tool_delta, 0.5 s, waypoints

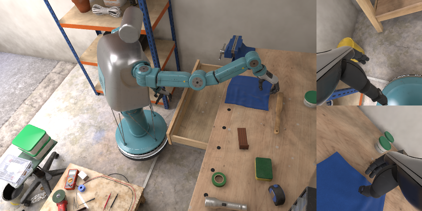R 402 1036 897, -7 100 2, 92 7 -38, 35, tips 15 22 124, 21 72 125, 4 72 125. L -209 1424 1231, -26 96 -11, -88 -29 -38, 96, tips 15 12 123, 21 -106 124, 4 -106 125. Camera 1960, -13 76 64, 98 17 0

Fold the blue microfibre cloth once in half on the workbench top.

R502510526499501501501t500499500i500500500m500501500 L500500500500500500500
